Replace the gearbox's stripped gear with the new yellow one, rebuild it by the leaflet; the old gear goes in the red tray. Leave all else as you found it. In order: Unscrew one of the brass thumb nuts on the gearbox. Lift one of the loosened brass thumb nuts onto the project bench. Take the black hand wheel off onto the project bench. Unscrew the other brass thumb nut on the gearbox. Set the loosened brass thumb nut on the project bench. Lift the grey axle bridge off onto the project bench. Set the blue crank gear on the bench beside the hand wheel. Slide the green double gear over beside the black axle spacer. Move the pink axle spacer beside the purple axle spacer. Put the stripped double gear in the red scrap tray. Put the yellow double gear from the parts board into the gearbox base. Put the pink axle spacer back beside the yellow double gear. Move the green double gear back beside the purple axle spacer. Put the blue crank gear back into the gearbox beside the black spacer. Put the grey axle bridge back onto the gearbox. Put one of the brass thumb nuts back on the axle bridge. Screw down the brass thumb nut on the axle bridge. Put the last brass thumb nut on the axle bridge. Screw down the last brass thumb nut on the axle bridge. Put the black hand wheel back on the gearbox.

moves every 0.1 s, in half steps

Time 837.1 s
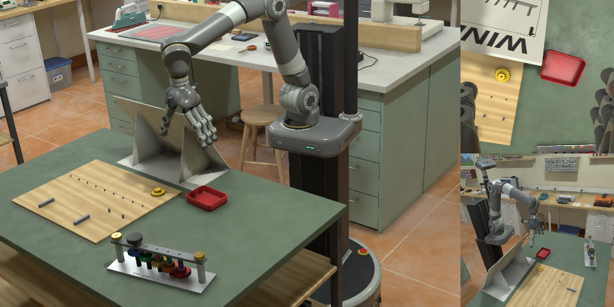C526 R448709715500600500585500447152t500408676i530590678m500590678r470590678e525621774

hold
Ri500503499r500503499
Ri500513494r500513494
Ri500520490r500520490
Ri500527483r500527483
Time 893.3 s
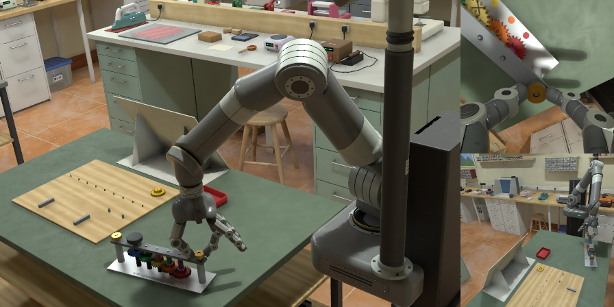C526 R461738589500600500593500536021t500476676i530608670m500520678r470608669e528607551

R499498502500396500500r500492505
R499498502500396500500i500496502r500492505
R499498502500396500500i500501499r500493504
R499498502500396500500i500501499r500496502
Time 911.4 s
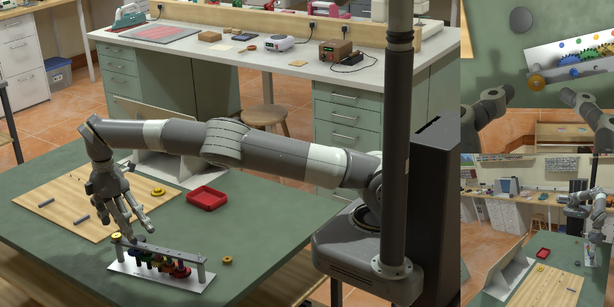C526 R401731619500600500573500431058t500458676i530623658m500540678r470622659e485652569

R500514500t500504500m500496500r500502498
R499528502t500505500m500495500
R499536502t500505500m500495500
R502532501t500505500m500495500r500503497
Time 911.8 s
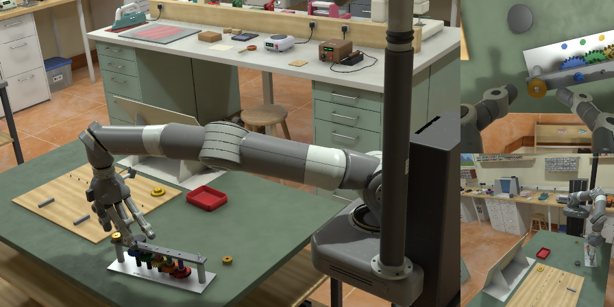C526 R401737620500600500573500432049t500463676i530623658m500535678r470621660e484654569

R503518499t500505500m500495500
R500504500t500505500m500495500
Rt500505500m500495500
Rt500505500m500495500
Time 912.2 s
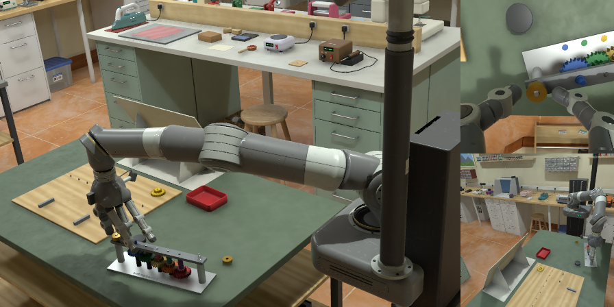C526 R401738620500600500573500432037t500468676i530623658m500529678r470621661e484655568

Rt500505500m500495500
Rt500505500m500495500
Rt500505500m500495500
Rt500505500m500495500
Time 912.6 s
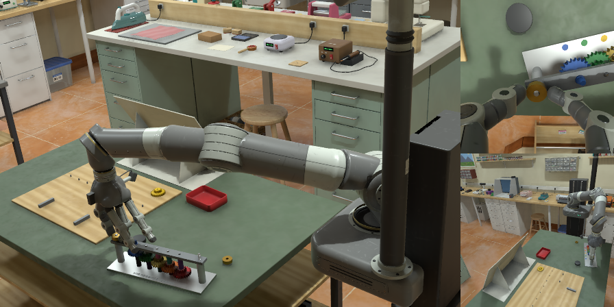C526 R401738619500600500573500432026t500474676i530623658m500523678r470621661e484655568

Rt500505500m500495500
Rt500500499m500495500
Rt500504499i500501499m500494498
R500500500500492500500t500511496i500498502m500483493r500500499
R500500500500456500500t500519493i500494505m500474488r500496503
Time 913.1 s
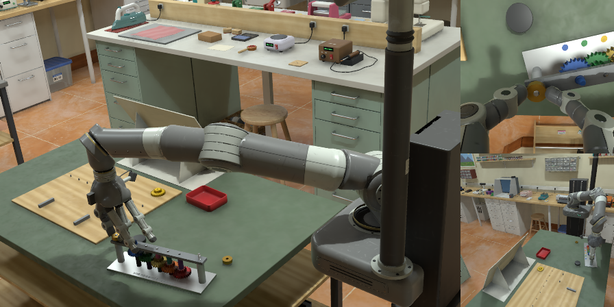C526 R401738619500600500575500433021t500475676i530623659m500520678r470620661e484655568

R502500501500418500500t500519492i500491507m500472487r500494505
R501498503500400500500t500519492i500491507r500495504
R501498503500398500500t500519493i500494504r500496503
R501498503500398500500i500497502r500496502
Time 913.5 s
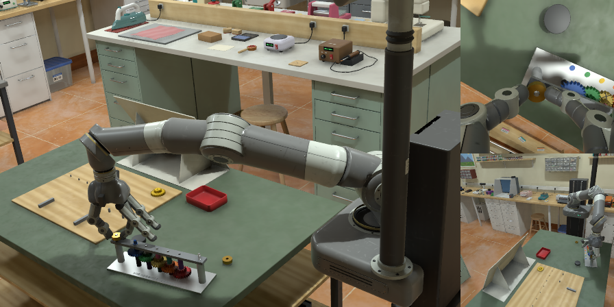C526 R401738620500600500600500498019t500477675i530609670m500520678r470612668e486650572

R501498503500398500500r500497502e504488518
R499498502500398500500
R499498502500400500500r500495503
R499498502500398500500i500502498m500472487r500496502
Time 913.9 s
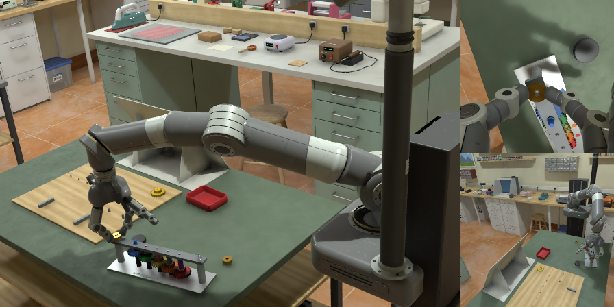C526 R401738620500600500572500569019t500477675i530606672m500520678r470608670e487647577

R499498502500398500500
R499498502500398500500r500496502
R499498502500398500500r500495503
R499498502500400500500
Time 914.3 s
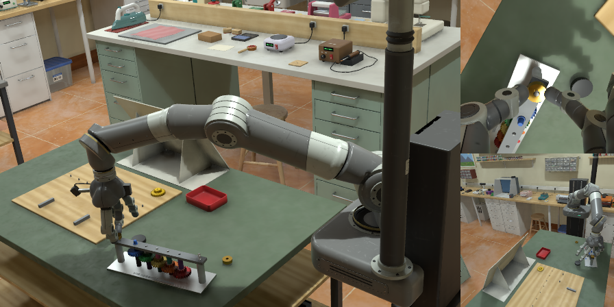C526 R400738620500600500501500600019t500477675i530602674m500520678r470602673e489645582

R499498502500400500500
R500498500500398500500
R500498500500398500500
R500500500500398500500
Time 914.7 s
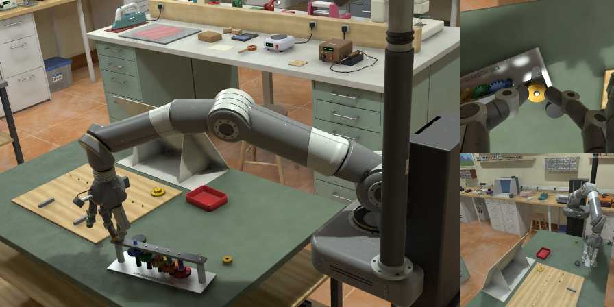C526 R400738620500600500430500572019t500477675i530602674m500520678r470600675e490643587

R500500500500398500500
R500498500500400500500
R498498499500400500500
R500498500500398500500
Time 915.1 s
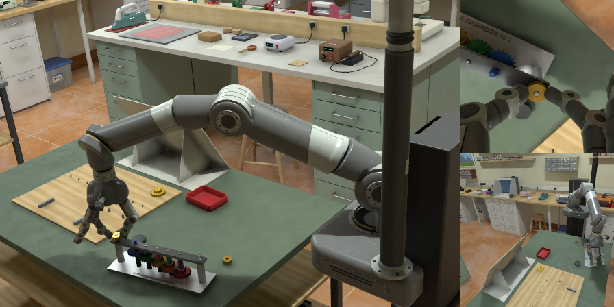C526 R400738620500600500400500501019t500477675i530602674m500520678r470600675e491642592

R500498500500398500500e504498514
R500500500500398500500
R500500500500398500500
R500498500499398502500
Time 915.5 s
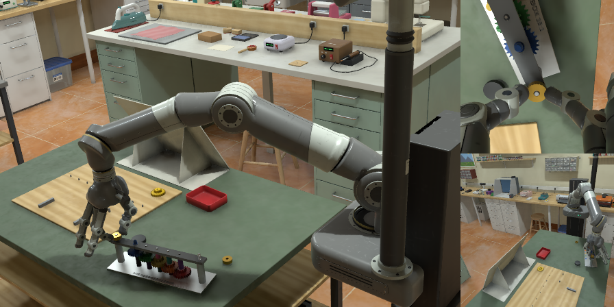C526 R400738619500600500429500430019t500477675i530602674m500520678r470600675e492642596

R500498500500400500500
R501500498500400500500
R500500500500398500500
R500498500500398500500
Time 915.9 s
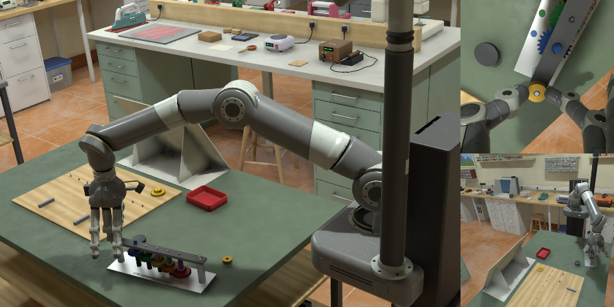C526 R400738619500600500500500400019t500477675i530602674m500520678r470600675e494641601

R502500501498398499500
R502500501498398499500
R502498501500406500500
R500498500500442500500
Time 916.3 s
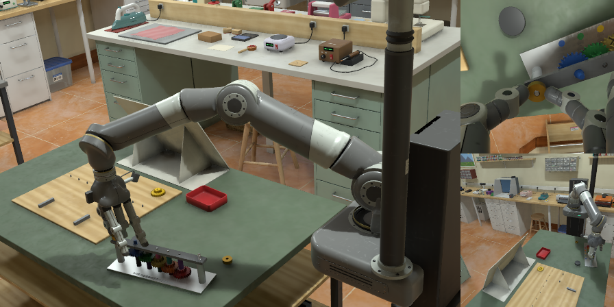C526 R401738620500600500569500428019t500477675i530602674m500520678r470600675e495642605

R500500500
hold
hold
R500500500500500500500t500509497i500503498m500485495
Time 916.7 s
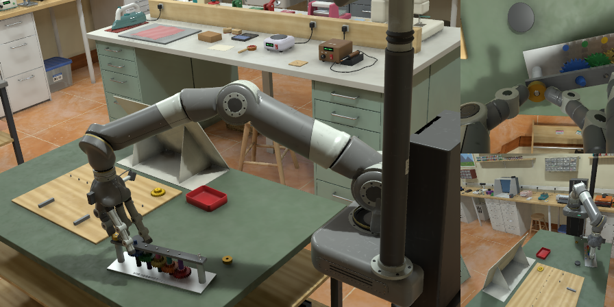C526 R401738620500600500575500434019t500477675i530602674m500520678r470600675e495642605

Rt500501500i500501500m500499500
Rt500498500m500501500
R501500498500508500500t500497500m500502500
R501500498500542500500t500496499m500503499
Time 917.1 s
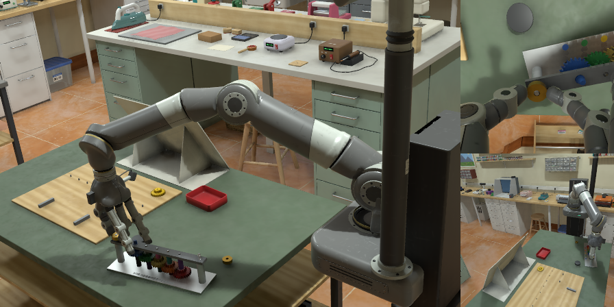C526 R401738619500600500570500429025t500474676i530602674m500523678r470600675e495642605

R500500500500580500500t500495500i500507496m500506500r500507496
R500500500500598500500t500495500i500513491m500505500r500514491
R500500500500602500500t500497500i500511492r500518488
R500498500500604500500i500510492r500516488
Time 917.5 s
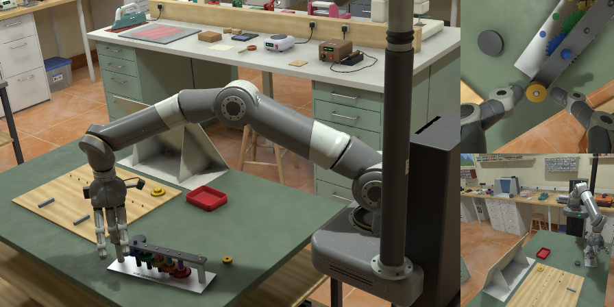C526 R400738619500600500503500400034t500470675i530613666m500528678r470616665e494642602

R500498500500604500500i500511491r500511491
R500500500500602500500i500510492
R499502502500602500500t500500501r500505496e492502474
R500500500500604500500
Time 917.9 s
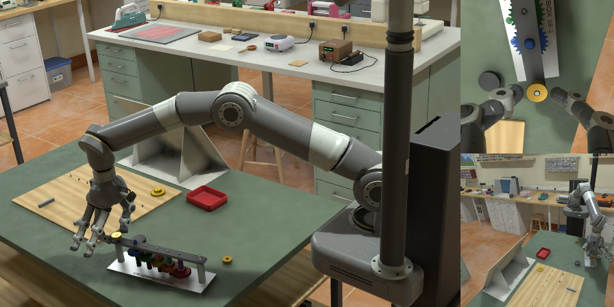C526 R400738620500600500430500429035t500469676i530624658m500528678r470622660e493642597

R500500500500604500500i500501499r500505496
R501500503500602500500i500501499r500502498
R501500503500602500500
R500500500500602500500r500502498
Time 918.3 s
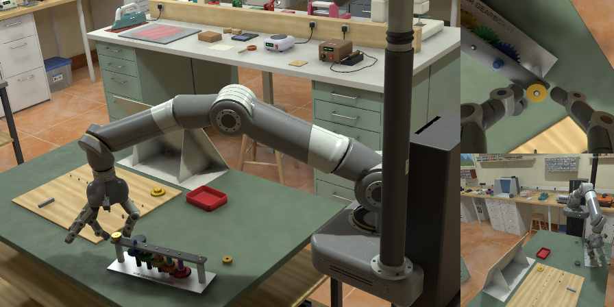C526 R400738620500600500400500501035t500470676i530625657m500528678r470622659e491642592

R500500500500604500500
R500500500499602502500
R501500503500602500500
R502500501500604500500
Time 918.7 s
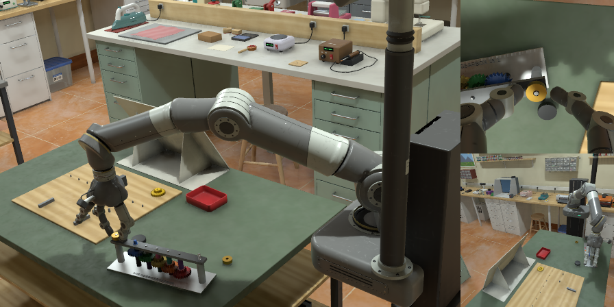C526 R400738620500600500431500572035t500470676i530625657m500528678r470623658e490643588

R502500501500604500500
R502500501500602500500
R502500501500602500500
R500500500500602500500e494510470
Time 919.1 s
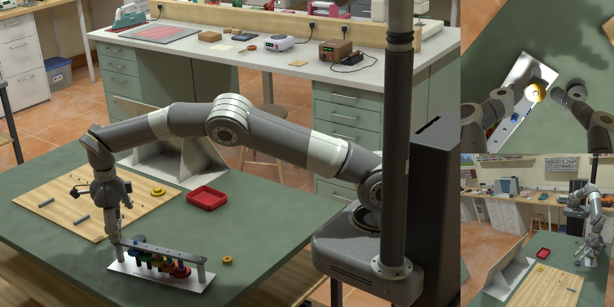C526 R401738620500600500504500600035t500470676i530625657m500528678r470623658e489644583

R501500498500602500500
R501500498500602500500
R502500501500604500500
R502500501500604500500
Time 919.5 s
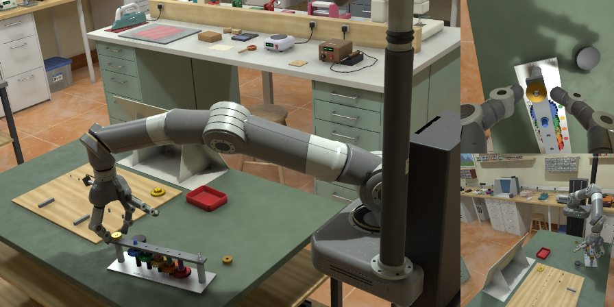C526 R401738620500600499575500566035t500470676i530625657m500528678r470623658e487647578

R503500499502602501500
R501500498502602501500
R499500497500602500500
R500502500498604499500
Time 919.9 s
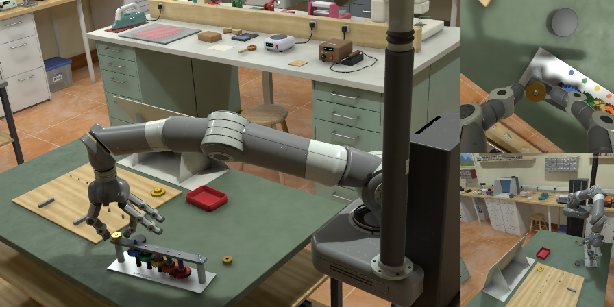C526 R401738619500600500600500493035t500470676i530625657m500528678r470623658e486650572

R500502500500602500500
R500500500500602500500
R499500497500598500500
R500500500500564500500
